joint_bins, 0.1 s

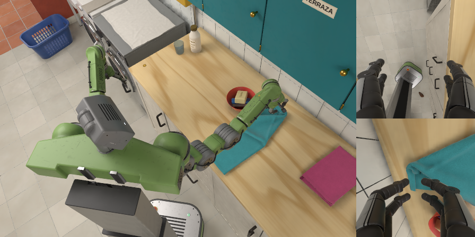R joints 38 42 20 47 146 106 -18, 612 -616 108, 30 -24 -92, -54 76 -37, 24, tips 18 -20 145, 18 19 145, -18 20 145, -18 -20 145. L joints 13 31 70 15 113 156 -132, 605 314 211, 0 0 -100, 60 -80 0, 126, tips 18 74 147, 18 -74 147, -18 -74 147, -18 74 147. Torso joints 735. Camera -333 -422 1395, 52 21 -83, 18 -97 -14

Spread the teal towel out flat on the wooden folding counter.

127 125 135 128 119 147 129 50 128 126 129 128 131 129 128 130 129 128 126 129 128 128 128 128 128 128 128 255 128 128 128 128 128 128 128 128 128 128 128 128 128
